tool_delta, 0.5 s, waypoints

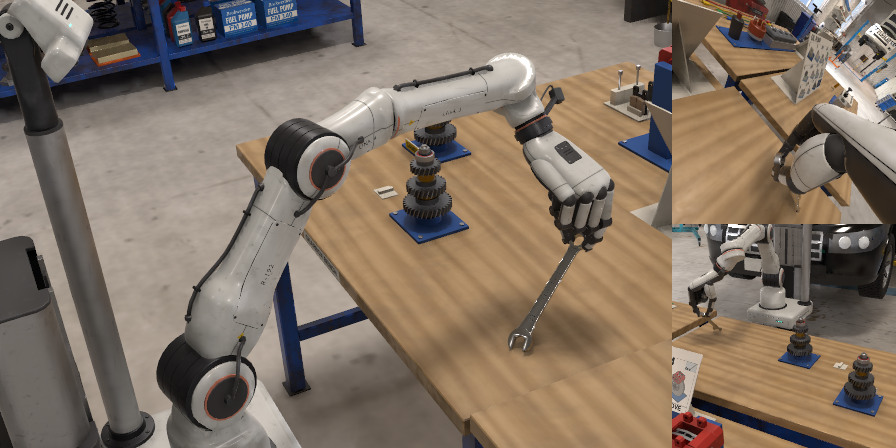R 336 845 1345, -1 100 -1, 67 0 -75, 4, tips 22 49 176, 22 86 177, 10 63 89, -15 61 80, -31 60 73. Base. Camera 998, -5 50 86, 100 10 0

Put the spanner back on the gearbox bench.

R548500580500501500496t501511497i501490498m500500500r500500499l501500500 B500500500
